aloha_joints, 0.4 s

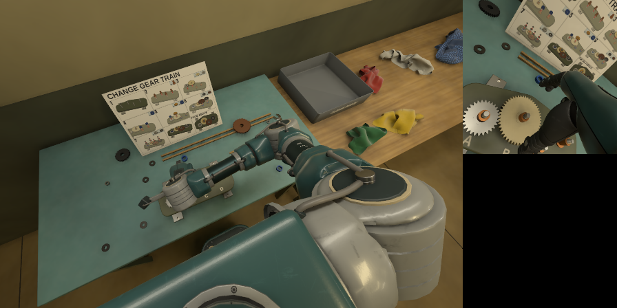R joints 44 22 -95 114 5 -94 97, 376 47 959, 0 -1 -100, 100 -7 0, 96, tips 15 -12 123, 24 106 124, 6 106 125, -10 41 66, -21 39 60. Torso joints 914. Base. Camera 110 -29 1615, 40 -19 -90, -43 -90 0
[0.761, 0.391, -1.660, 1.991, 0.083, -1.642, 1.701, 1.00, 0.015, -0.012, 0.123, 0.024, 0.106, 0.124, 0.006, 0.106, 0.125, -0.010, 0.041, 0.066, -0.021, 0.039, 0.060, 0.914, 0.000, 0.000, 0.000]

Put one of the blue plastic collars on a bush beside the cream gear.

[0.769, 0.528, -1.692, 2.085, 0.065, -1.595, 1.717, 0.87, 0.015, -0.002, 0.124, 0.024, 0.092, 0.125, 0.006, 0.095, 0.125, -0.010, 0.041, 0.065, -0.021, 0.039, 0.059, 0.915, 0.000, 0.000, 0.000]
